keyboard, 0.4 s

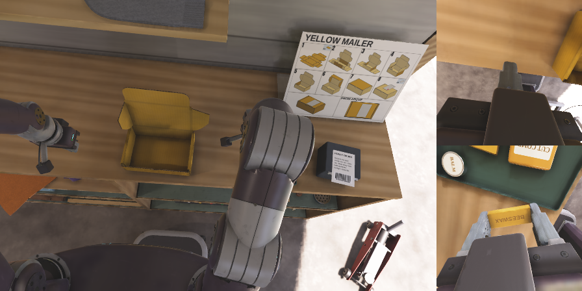R 180 762 301, 16 98 8, 42 0 -91, 65. L -368 723 270, 0 99 10, 100 0 -7, 0. Base. Camera 844, 8 93 37, 100 -8 0

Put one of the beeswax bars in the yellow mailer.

R> a68 r19 s29 q25 x5
